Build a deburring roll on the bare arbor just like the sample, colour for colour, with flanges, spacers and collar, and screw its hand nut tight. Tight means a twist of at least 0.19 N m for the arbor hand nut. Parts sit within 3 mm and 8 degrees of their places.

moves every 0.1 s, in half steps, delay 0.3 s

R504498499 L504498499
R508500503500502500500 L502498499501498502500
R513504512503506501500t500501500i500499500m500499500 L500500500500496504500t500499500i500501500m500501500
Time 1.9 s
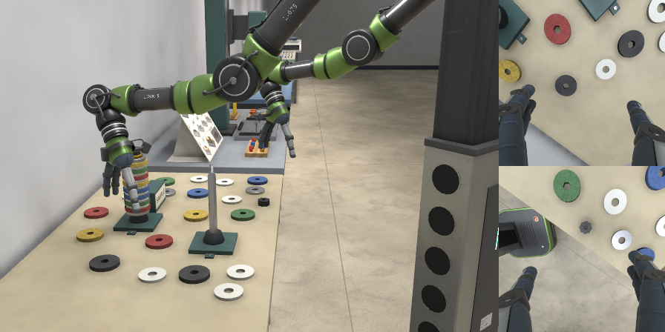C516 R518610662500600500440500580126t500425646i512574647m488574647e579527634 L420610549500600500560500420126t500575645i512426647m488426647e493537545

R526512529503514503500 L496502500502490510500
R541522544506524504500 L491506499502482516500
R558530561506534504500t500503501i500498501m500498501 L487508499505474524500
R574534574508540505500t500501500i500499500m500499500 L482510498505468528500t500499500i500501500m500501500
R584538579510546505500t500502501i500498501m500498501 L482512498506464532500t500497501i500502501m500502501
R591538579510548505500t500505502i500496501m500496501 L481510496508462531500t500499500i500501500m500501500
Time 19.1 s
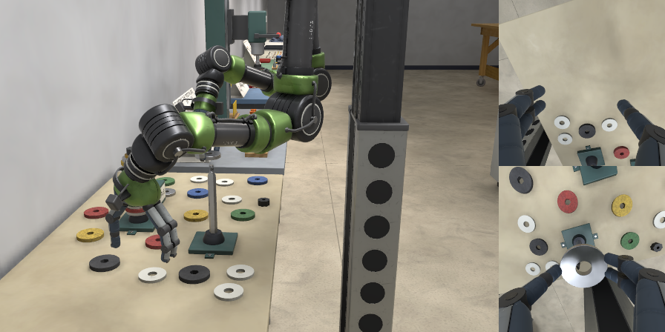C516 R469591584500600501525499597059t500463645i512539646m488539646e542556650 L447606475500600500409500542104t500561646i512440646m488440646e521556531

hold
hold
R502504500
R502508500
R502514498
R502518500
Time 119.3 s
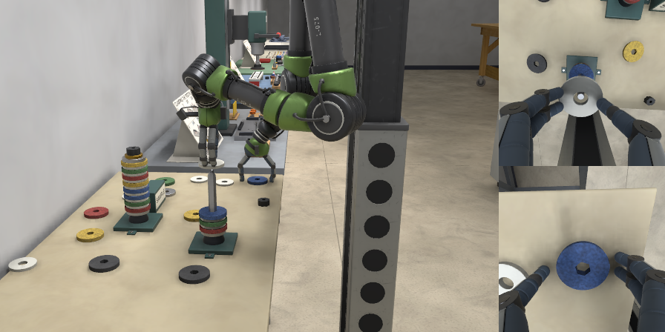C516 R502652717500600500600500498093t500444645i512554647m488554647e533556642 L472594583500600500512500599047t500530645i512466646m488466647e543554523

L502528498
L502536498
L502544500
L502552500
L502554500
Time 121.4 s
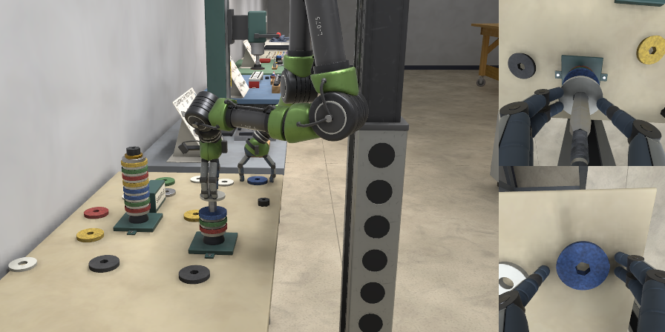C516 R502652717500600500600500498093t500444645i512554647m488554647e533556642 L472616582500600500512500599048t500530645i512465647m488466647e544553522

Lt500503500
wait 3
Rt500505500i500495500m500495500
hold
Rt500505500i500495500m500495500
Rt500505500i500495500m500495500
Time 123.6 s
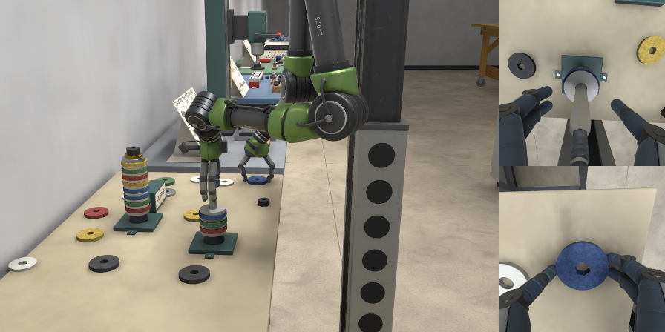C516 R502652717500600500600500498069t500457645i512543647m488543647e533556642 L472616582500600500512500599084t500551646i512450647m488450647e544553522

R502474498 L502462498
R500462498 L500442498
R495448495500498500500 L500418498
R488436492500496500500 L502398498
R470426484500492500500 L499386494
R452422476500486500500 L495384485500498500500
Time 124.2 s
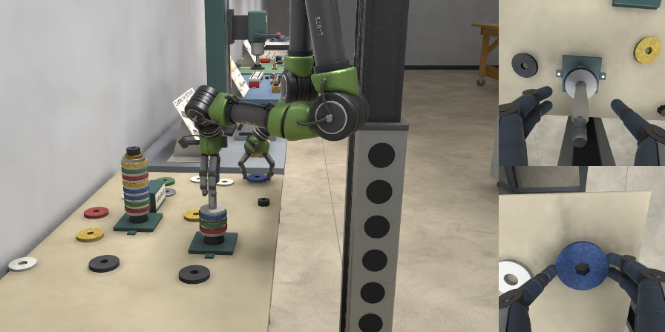C516 R502649717500600500600500498069t500457645i512543646m488543646e534556640 L472611583500600500512500599084t500551646i512450647m488450647e545553522

R431424466498480500500 L476408458500494500500
R417428457498476500500 L460438433500488500500
R410434449498474500500 L445474412500482500500
R409436443500474500500 L439496403498480500500
R412436436500472500500 L434512400498478500500
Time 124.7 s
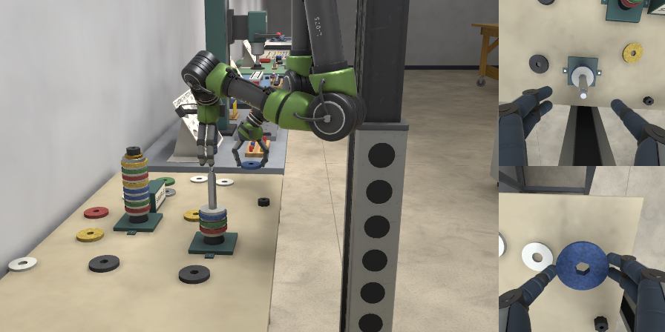C516 R495635714500600501600500505069t500457645i512543646m488543646e535556635 L471590580500600501511499599084t500551646i512450647m488450647e543554524

R414438429500472502500 L430518401498474500500
R417438424498472502500 L423524407498470500500
R420440420498474502500 L415526413498464500500
R426442416498472500500 L410528420498462500500
R431444411498472500500 L407528425498460500500
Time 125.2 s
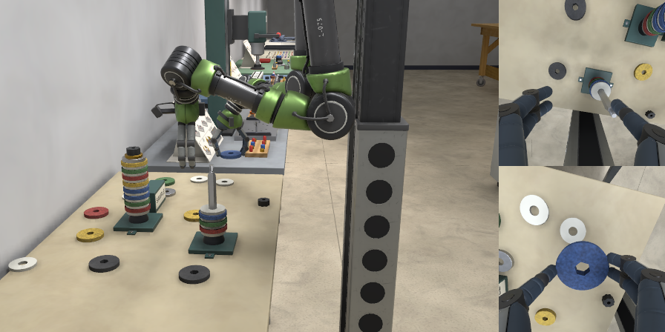C516 R477622703501600501597499523069t500457645i512543646m488543646e539556634 L458588562500600501497499600084t500551646i512450647m488450647e541555531

R436446408498472500500 L413526434498460500500
R441446403498472502500 L423522442498464500500
R446448397498472502500 L436516451498470500500
R451450394498472502500 L450512460498476502500
R459454390498472500500 L465508471500482502500
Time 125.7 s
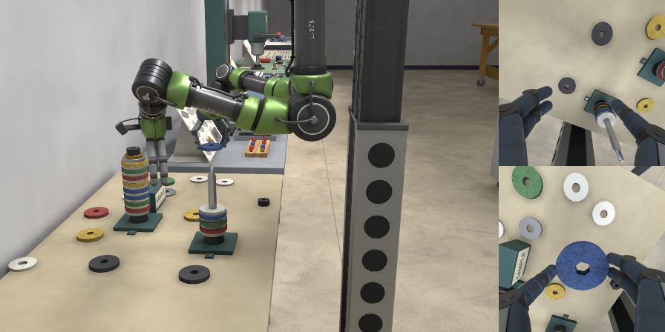C516 R461611686501600501591499542069t500457645i512543646m488543646e542556636 L440593546501600501471500596084t500551646i512450647m488450647e529556534

R464456387498472500500 L478506483500488502500
R471460383498472500500 L488502491
R477462382498472500500
R483466381498472500500
R489468379498472500500
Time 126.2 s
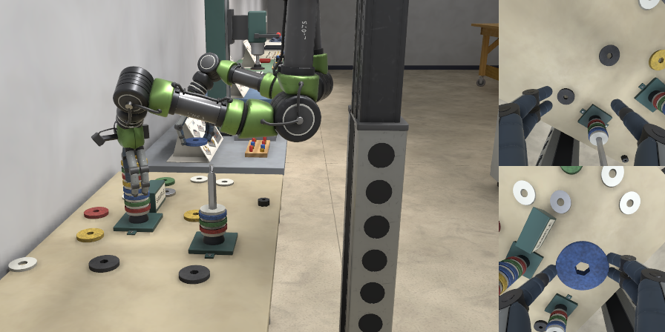C516 R451601665501600501581499559069t500457645i512543646m488543646e543556639 L430596539500600501456500590084t500551646i512450647m488450647e522556533

R499472377498470500500
R507476375498470500500
R514482374498470500500
R523484374496470501500
R529488376496470501500
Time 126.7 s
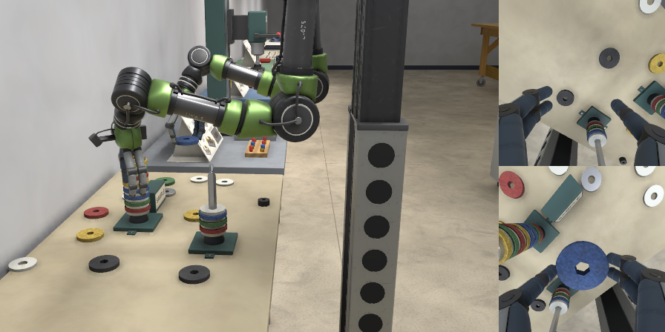C516 R447594640501600501568499573069t500457645i512543646m488543646e543556642 L429596538500600500455500589084t500551646i512450647m488450647e521556533

R536490379498472500500
R545494381498472500500
R552496384498472500500
R559498388498470500500
R562498396498470500500
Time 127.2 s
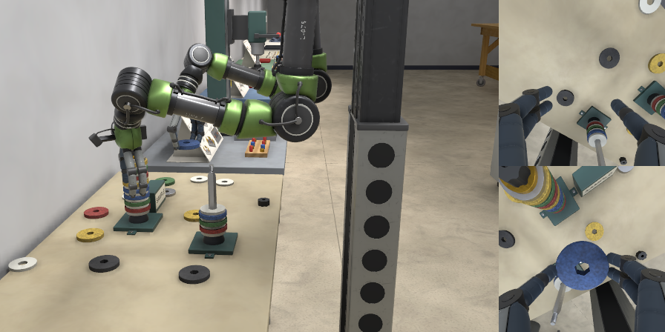C516 R452591615500600501551499586069t500457645i512543646m488543646e543556646 L429596538500600500455500589084t500551646i512450647m488450647e521556533

R563498406498474500500
R560498419498476498500
R552498433498480498500
R543500447498484498500
R533500464498490500500
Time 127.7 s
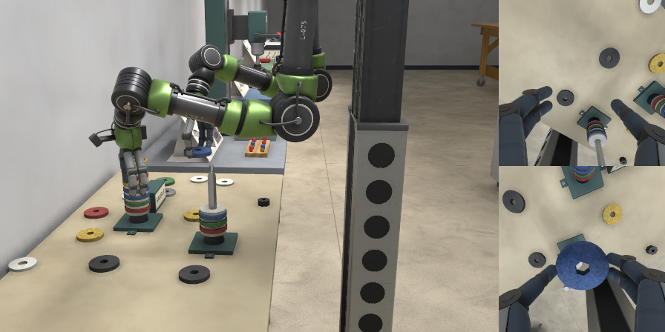C516 R463591593500600501533499594069t500457645i512543646m488543646e543556649 L429596538500600500455500589084t500551646i512450647m488450647e521556533

R521498477498494500500
R514498489
R507498494
hold
hold
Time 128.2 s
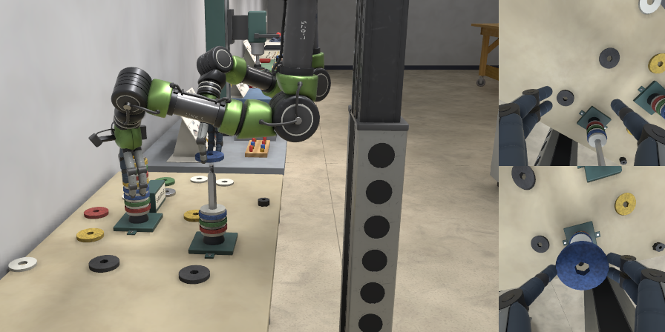C516 R471591582500600500523500597069t500457645i512543646m488543646e542556650 L429596538500600500455500589084t500551646i512450647m488450647e521556533

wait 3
R502500502
R505500503
hold
hold
R502498502
hold
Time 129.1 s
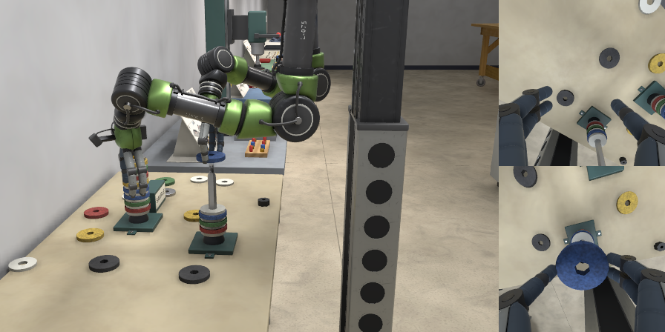C516 R471591582500600500523500597069t500457645i512543646m488543646e542556650 L429596538500600500455500589084t500551646i512450647m488450647e521556533

hold
R502502500
R502506502
R504514501
R504518501
R504522501
R502524502
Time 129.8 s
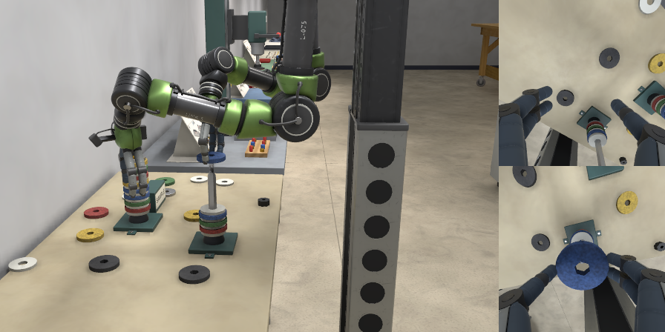C516 R471591582500600500523500597069t500457645i512543646m488543646e542556651 L429596538500600500455500589084t500551646i512450647m488450647e521556533

R502526502
R502526500
R502526500
R502528500
R502526500
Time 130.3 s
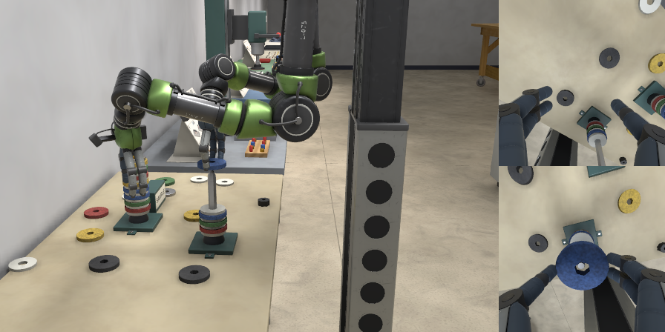C516 R472596582500600500523500597069t500457645i512543646m488543646e543555651 L429596538500600500455500589084t500551646i512450647m488450647e521556533

R502528500
R502528500
R502528502
R504536501
R504544501
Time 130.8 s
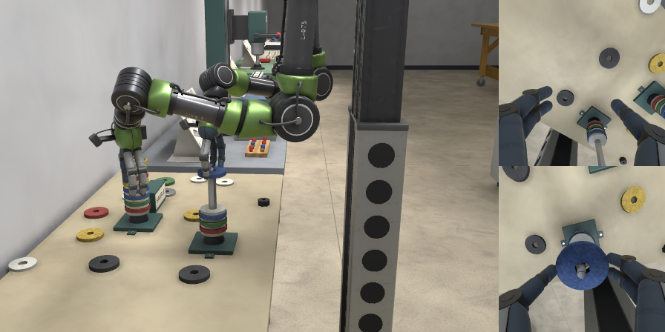C516 R472602582500600500523500597069t500457645i512543646m488543646e543555652 L429596538500600500455500589084t500551646i512450647m488450647e521556533

R504548501
R502548502
R502540502
R502528502
R504518501
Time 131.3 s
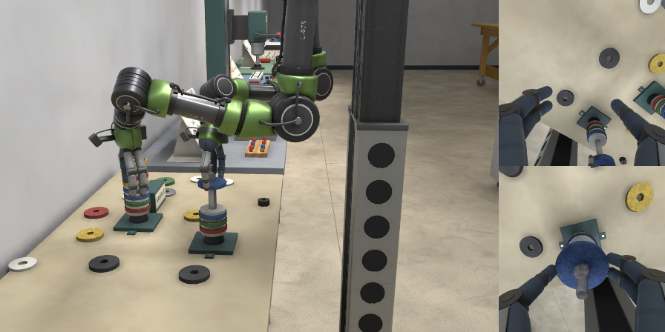C516 R472610582500600500523500597069t500457645i512542646m488543646e544555652 L429596538500600500455500589084t500551646i512450647m488450647e521556533

R504512501
hold
hold
hold
hold
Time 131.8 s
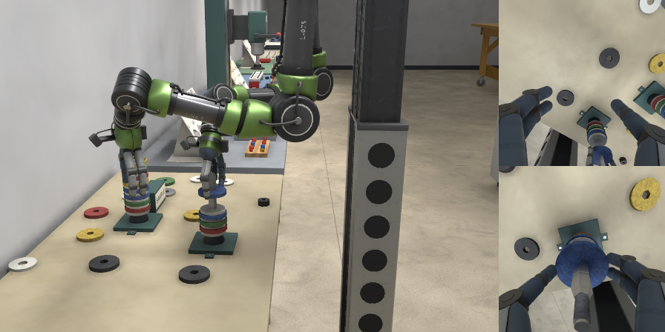C516 R472615582500600500523500597069t500457645i512542646m488542646e544555652 L429596538500600500455500589084t500551646i512450647m488450647e521556533

Rt500505500i500496500m500496500
Rt500501500i500500501m500500501
Rt500499500i500502500m500502500
Rt500498500i500503500m500503500
Rt500496500i500504500m500504500
Rt500492500i500507500m500507500
Rt500491500i500509500m500509500
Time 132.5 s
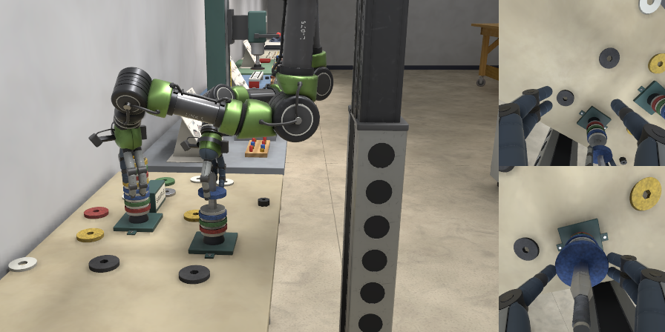C516 R472615582500600500523500597072t500455645i512544647m488544647e544555652 L429596538500600500455500589084t500551646i512450647m488450647e521556533

hold
Ri500504500m500504500
hold
hold
hold
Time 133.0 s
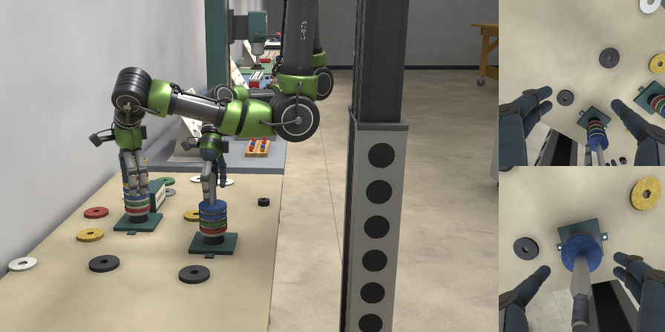C516 R472615582500600500523500597091t500445645i512554647m488554647e544555652 L429596538500600500455500589084t500551646i512450647m488450647e521556533

R500492500
R500480502
R500460500
R502438500
R502414500
R500394502
R492382512502502500500
R481386525502506500500t500501500
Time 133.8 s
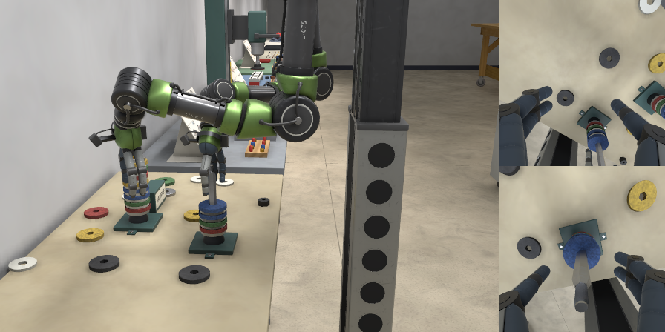C516 R471610582500600500523501597092t500445645i512554647m488554647e544555652 L429596538500600500455500589084t500551646i512450647m488450647e521556533

R460422550502516500500t500505500i500497500m500497500
R443464574500524500500t500502500
R431498596500528500500t500504500i500497500m500497500
R430510606500530500500t500501500
R433512614502530500500
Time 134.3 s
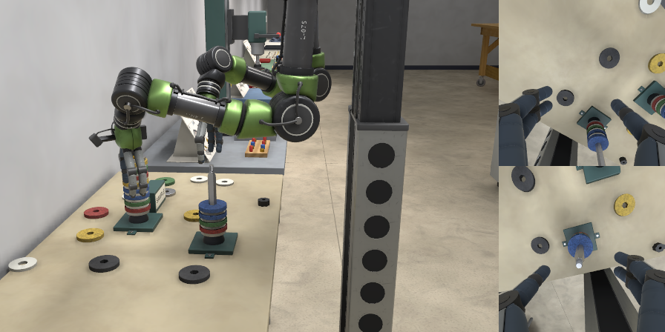C516 R469589585500600500526500597091t500446645i512554647m488554647e542556650 L429596538500600500455500589084t500551646i512450647m488450647e521556533

R439512619502532500500t500501500
R443514622502532502500t500505500i500497500m500497500
R450516624502532502500t500502500
R457520625502532502500t500504500i500497500m500497500
R463522627502532502500t500500501i500500499m500500499
